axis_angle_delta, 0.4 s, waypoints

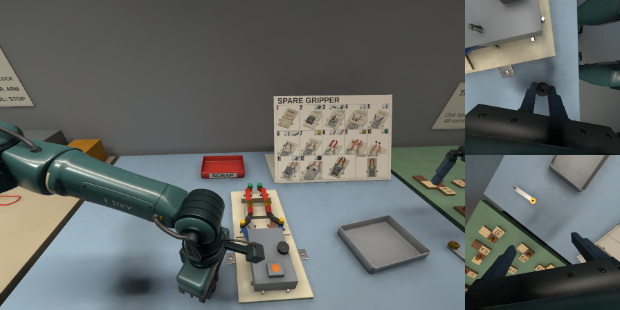R 424 -597 132, 0 0 -100, 57 82 0, 110. L 301 31 16, -1 0 -100, -91 41 1, 23. Base. Camera 118 -5 448, 84 -5 -54, -6 -100 0

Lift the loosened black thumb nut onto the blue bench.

right position: 0.0 0.0 0.0
left position: 0.0 0.0 -0.1; rotation: 0.14 0.92 0.37 0.2; gripper: 3.4
base: 0.0 0.0 0.0
